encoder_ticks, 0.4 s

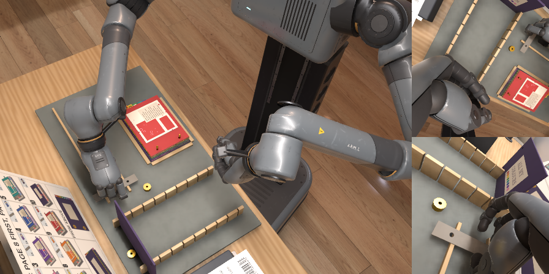R joints 30 40 -42 91 66 -55 -29, 580 -119 29, 0 0 -100, 44 90 0, 19, tips 17 20 108, 26 68 109, 6 43 75, -13 40 67. L joints 30 57 -23 125 99 -91 111, 432 85 257, -50 -79 -36, -34 -20 92, 5, tips 17 -36 124, 24 -58 124, 6 -58 124, -14 -58 121. Torso joints 730. Camera 903 357 1091, -47 -31 -83, -63 77 6
2390,2501,1573,3088,2803,1418,1718,19,17,20,108,26,68,109,6,43,75,-13,40,67,2387,2699,1783,3465,3173,1008,3313,5,17,-36,124,24,-58,124,6,-58,124,-14,-58,121,730

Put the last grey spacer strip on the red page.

2386,2493,1568,3073,2800,1429,1707,16,17,24,108,26,68,110,6,44,75,-13,40,66,2387,2699,1783,3465,3173,1008,3313,5,17,-36,123,24,-57,124,6,-58,125,-14,-58,121,730
